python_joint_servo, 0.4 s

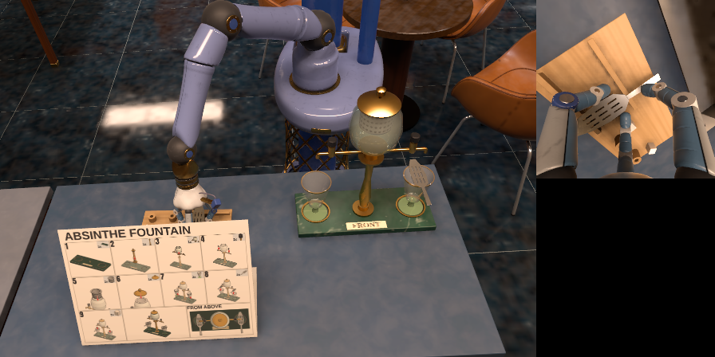R joints 43 59 13 88 0 23 14, 556 -279 31, 27 5 -96, 61 -78 13, 51, tips 0 -33 147, 29 17 147, -29 16 147. Torso joints 589. Base. Camera 1267 106 1065, -66 -15 -74, -17 98 -5
arm.servo_j([0.758, 1.023, 0.234, 1.532, 0.005, 0.407, 0.237])
arm.gripper.move(0.051)
arm.move_thumb(0.000, -0.033, 0.147)
arm.move_index(0.029, 0.017, 0.147)
arm.move_middle(-0.029, 0.016, 0.147)
torso.move(0.589)
base.move(0.000, 0.000, 0.000)

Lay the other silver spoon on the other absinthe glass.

arm.servo_j([0.758, 1.027, 0.234, 1.530, 0.005, 0.406, 0.236])
arm.gripper.move(0.045)
arm.move_thumb(0.000, -0.029, 0.147)
arm.move_index(0.026, 0.015, 0.147)
arm.move_middle(-0.025, 0.015, 0.147)
